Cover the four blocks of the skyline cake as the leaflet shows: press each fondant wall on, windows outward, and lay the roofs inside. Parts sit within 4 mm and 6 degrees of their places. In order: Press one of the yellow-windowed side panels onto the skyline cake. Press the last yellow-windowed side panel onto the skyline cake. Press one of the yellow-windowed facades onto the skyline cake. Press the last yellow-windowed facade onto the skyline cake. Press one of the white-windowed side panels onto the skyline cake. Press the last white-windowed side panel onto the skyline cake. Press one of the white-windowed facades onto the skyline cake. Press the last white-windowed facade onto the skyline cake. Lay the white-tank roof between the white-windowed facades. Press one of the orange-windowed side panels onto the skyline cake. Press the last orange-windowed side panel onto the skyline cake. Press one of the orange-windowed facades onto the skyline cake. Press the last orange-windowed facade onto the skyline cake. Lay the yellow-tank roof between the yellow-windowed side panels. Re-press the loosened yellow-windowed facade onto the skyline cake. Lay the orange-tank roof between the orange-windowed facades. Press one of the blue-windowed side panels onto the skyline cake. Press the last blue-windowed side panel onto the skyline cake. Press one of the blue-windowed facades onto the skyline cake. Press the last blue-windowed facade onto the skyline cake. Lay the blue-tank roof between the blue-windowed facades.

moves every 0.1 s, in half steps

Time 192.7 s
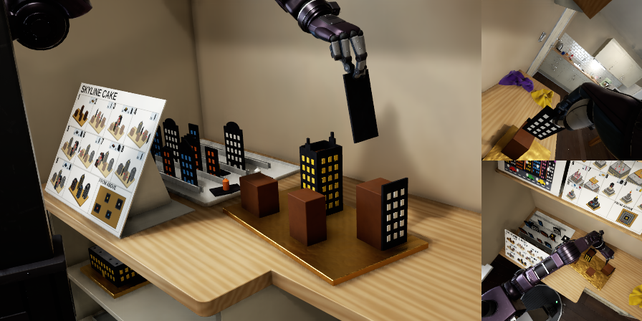C518 R548541496519596481549474417000t513533605i520545606m505546605r492534550l482534545e478465497

hold
hold
hold
hold
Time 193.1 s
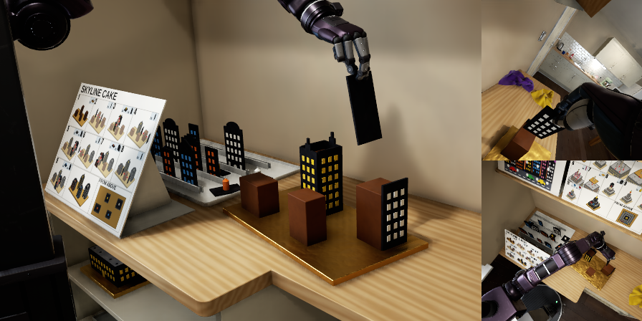C518 R549541495519596482549474417000t513533605i520545606m505546605r492534550l482534545e478465497

hold
hold
hold
hold
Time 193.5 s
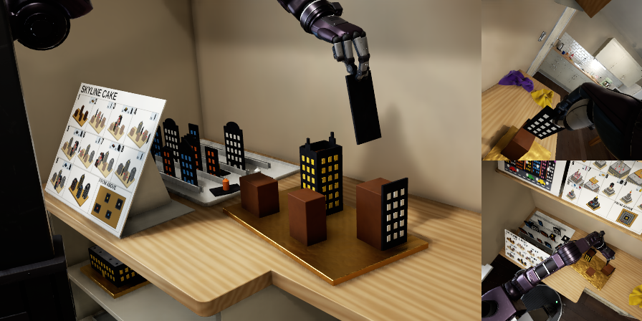C518 R549541495519596481549474417000t513533605i520545606m505546605r492534550l482534545e478465497

hold
hold
hold
R493522508500504500500
R489546513499510502500
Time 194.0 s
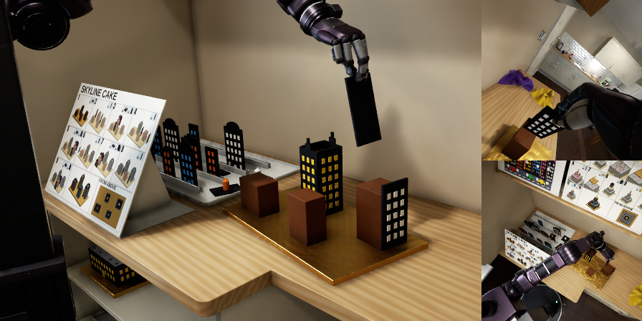C518 R549544495519596481547474416000t513533605i520545606m505546605r492534550l482534545e479466498

R488568517499510502500
R493576515499508502500
R495588509
R495598503
